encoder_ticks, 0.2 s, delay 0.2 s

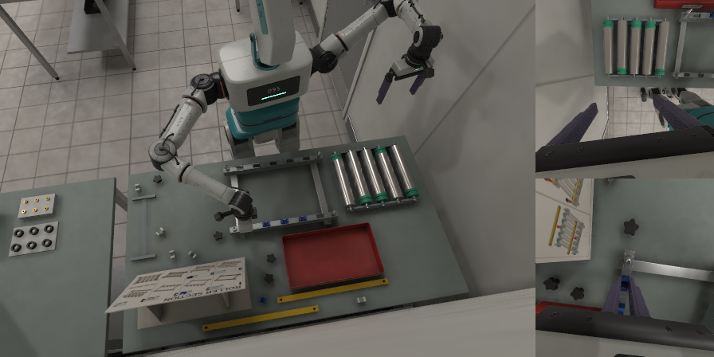R joints 95 42 -101 87 -86 81 -36, 520 -236 922, 1 2 -100, -99 17 0, 17. L joints 16 121 9 105 127 -105 19, 303 428 1196, 0 0 -100, 0 -100 0, 128. Torso joints 380. Base. Camera 900 -272 2127, -41 13 -90, 32 95 -1
3124,2529,899,3041,1074,2973,1641,17,2224,3428,2155,3246,3498,859,2259,128,380,0,0,2048

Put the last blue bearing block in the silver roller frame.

3132,2525,905,3034,1081,2983,1643,30,2225,3428,2154,3247,3498,859,2259,128,380,0,0,2048
